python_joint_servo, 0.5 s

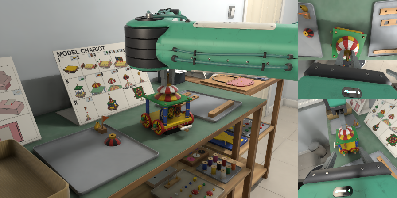R joints 78 59 -84 114 -72 34 -30, 575 -125 182, 26 80 -54, 95 -31 0, 75. L joints 90 19 -86 86 90 -94 49, 623 31 174, 0 0 -100, -31 -95 0, 23. Torso joints 616. Base. Camera 130 815 436, 56 -76 -33, -81 -59 0
right.servo_j([1.357, 1.030, -1.472, 1.996, -1.265, 0.600, -0.530])
right.gripper.move(0.075)
left.servo_j([1.577, 0.339, -1.504, 1.505, 1.566, -1.633, 0.852])
left.gripper.move(0.023)
torso.move(0.616)
base.move(0.000, 0.000, 0.000)

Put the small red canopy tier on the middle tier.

left.servo_j([1.577, 0.339, -1.504, 1.505, 1.567, -1.634, 0.853])
left.gripper.move(0.042)
